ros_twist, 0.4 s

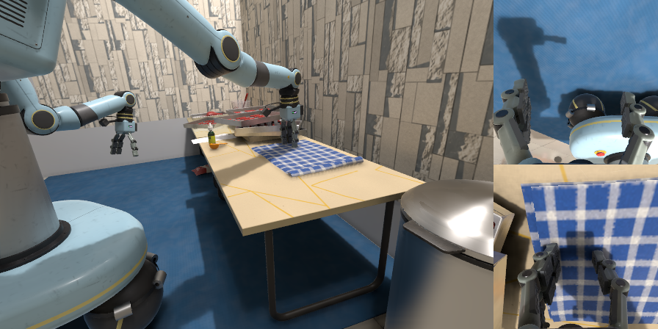R 705 -402 346, 7 0 -100, -67 -74 -5, 44. L 465 241 320, -24 0 -97, 0 -100 0, 104. Camera -158 -704 582, 82 47 -32, 48 -88 -7

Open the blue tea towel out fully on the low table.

right_twist: {linear: {x: 0.000, y: 0.002, z: -0.002}, angular: {x: 0.00, y: -0.01, z: 0.00}}
right_gripper: {position: 0.042}
left_twist: {linear: {x: 0.000, y: 0.000, z: 0.000}, angular: {x: 0.00, y: 0.00, z: 0.00}}
left_gripper: {position: 0.104}
